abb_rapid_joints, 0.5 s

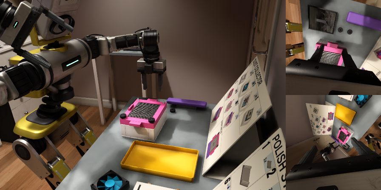R joints 112 75 -32 130 -55 98 -51, 249 -218 1204, 62 44 -65, -54 -37 -76, 110. L joints 91 45 -78 116 -83 101 163, 381 156 939, 0 0 -100, 100 1 0, 58. Torso joints 327. Base. Camera 710 -734 1351, -35 83 -43, 93 36 -6
T_ROB_R: MoveAbsJ [112.2,75.1,-32.4,130.3,-54.8,98.0,-51.1], vmax, fine, tool0;
T_ROB_R: g_MoveTo 110.0;
T_ROB_L: MoveAbsJ [91.1,44.8,-77.7,116.1,-83.5,101.5,162.6], vmax, fine, tool0;
T_ROB_L: g_MoveTo 57.7;
Set_torso [326.6];
Set_base [0.0,0.0,0.0];

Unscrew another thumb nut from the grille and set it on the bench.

T_ROB_R: MoveAbsJ [110.6,57.3,-52.5,124.6,-59.1,99.5,-50.4], vmax, fine, tool0;
T_ROB_L: MoveAbsJ [90.9,44.9,-77.9,116.1,-83.7,101.3,162.5], vmax, fine, tool0;
Set_torso [329.3];
Set_base [-0.1,0.0,0.0];
